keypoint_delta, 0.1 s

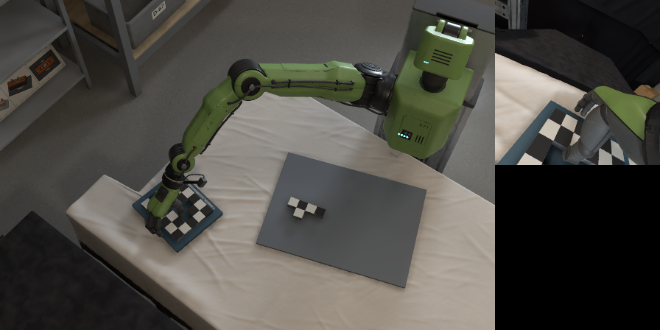R -256 1717 838, 7 99 -12, -72 -3 -69, 71, tips 15 3 124, 24 89 126, 6 89 125, -10 40 66. Base. Camera 1753, -1 86 52, 100 1 0

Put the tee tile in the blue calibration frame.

R501499501498501496505500501t500503501i500500500m500500500r500501499 B500500500
